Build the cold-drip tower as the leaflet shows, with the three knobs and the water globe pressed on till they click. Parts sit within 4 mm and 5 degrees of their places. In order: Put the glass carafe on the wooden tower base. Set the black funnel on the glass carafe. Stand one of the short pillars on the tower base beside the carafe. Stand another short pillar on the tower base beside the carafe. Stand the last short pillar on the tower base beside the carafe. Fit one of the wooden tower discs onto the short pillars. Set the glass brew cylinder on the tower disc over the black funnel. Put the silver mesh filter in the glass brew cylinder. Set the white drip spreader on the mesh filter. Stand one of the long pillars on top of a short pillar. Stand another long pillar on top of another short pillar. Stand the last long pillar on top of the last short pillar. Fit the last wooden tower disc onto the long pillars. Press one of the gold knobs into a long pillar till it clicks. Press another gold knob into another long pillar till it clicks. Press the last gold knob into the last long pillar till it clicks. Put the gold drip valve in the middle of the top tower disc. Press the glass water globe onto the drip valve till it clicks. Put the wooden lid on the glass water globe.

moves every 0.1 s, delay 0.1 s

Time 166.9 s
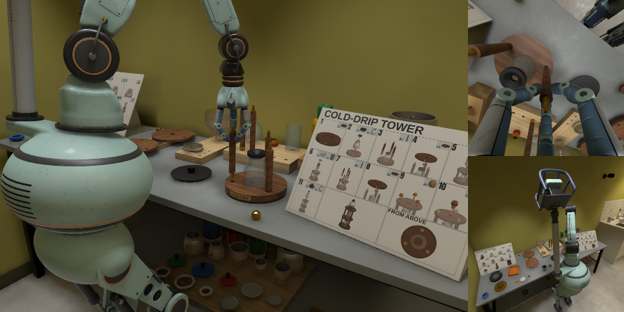C520 R497581506500600500416500554014t500485646i514508646m488507646e457442496

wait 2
R500500500
R501502499
R501503499
R501502499
R500503499
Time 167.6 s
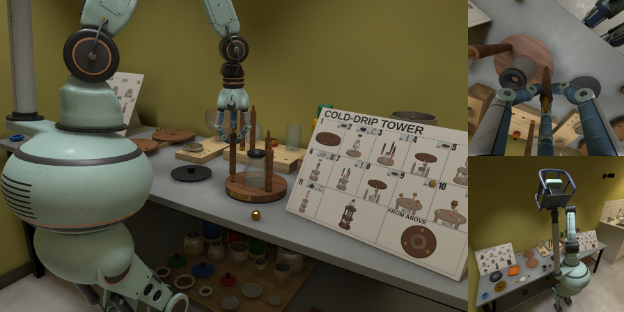C520 R497582506500600500416500554014t500485646i514508646m488507646e458442496

R500504500
R500505500
R500505500
R500505500
R500505500
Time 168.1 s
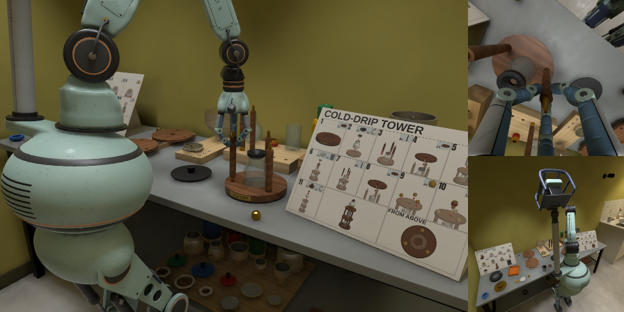C520 R497585506500600500416500554014t500485646i514508646m488507646e460444497

R500505500
R500505500
R500505500
R500505500
R500505500
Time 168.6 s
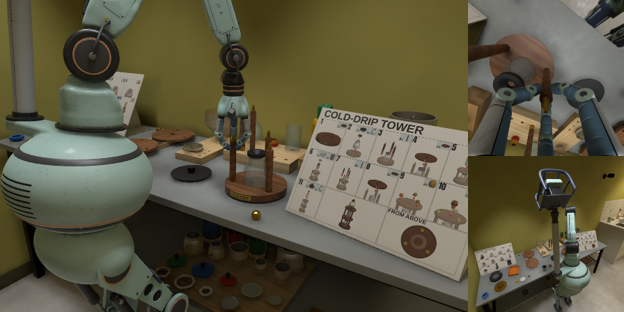C520 R497588506500600500416500554014t500485646i514508646m488507646e462445498

R500505500
R500504500
R500500500
hold
hold
hold
